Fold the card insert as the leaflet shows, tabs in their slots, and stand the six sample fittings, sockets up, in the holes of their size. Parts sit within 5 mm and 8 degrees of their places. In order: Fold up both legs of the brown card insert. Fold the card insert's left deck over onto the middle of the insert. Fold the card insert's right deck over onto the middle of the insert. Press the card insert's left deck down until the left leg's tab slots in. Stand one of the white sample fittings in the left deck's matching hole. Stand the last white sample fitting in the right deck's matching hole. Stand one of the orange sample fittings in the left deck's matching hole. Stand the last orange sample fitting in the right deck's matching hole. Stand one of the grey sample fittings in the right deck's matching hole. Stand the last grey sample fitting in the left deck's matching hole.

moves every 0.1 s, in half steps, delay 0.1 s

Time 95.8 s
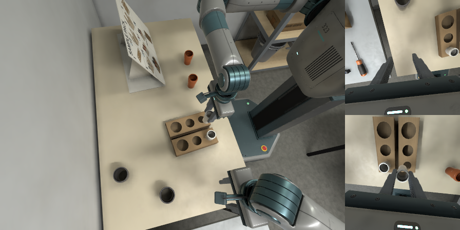C567 R552662316500600500481500598036e547594402 L557650242500600500482500598061e631596204

R487526527
R484536530
R488540523
R496542511
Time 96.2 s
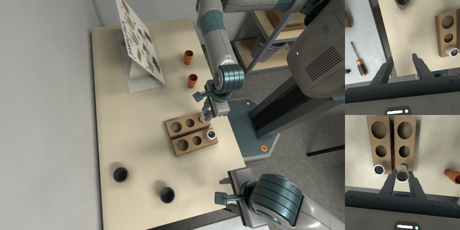C567 R550666320500600500481500598036e546596405 L557650242500600500482500598061e631596204

R498546506
R499548504
R499546504
R501532503
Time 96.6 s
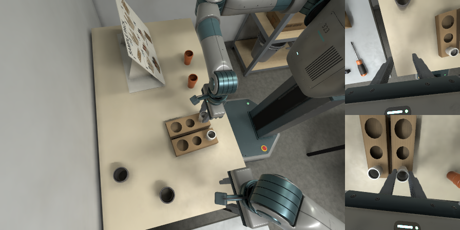C567 R549674321500600500481500598036e546601406 L557650242500600500482500598061e631596204

hold
hold
hold
R501498503
hold
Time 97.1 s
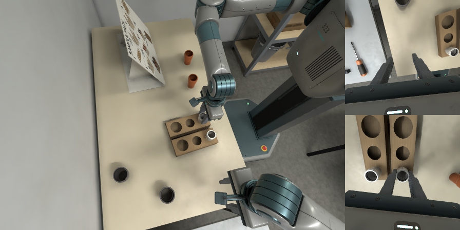C567 R549678321500600500481500598036e546603406 L557650242500600500482500598061e631596204

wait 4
R503498503500500500518
R504496506500500500540
R502474512500498500500
R500450522500496500500
